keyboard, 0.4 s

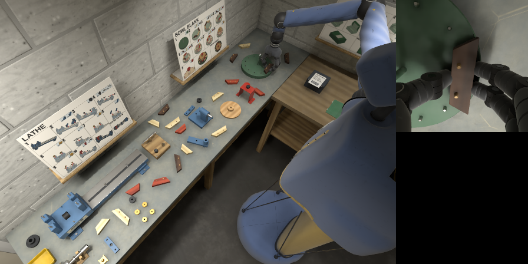R 499 1200 1306, 3 100 -2, 82 -4 -57, 24, tips 0 -24 175, 15 23 177, -15 22 177. Base. Camera 2106, 0 84 54, 100 0 0

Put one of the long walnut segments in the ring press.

> r6 s1 x15 thumb 0 -3 1 index 0 2 0 middle 0 2 0
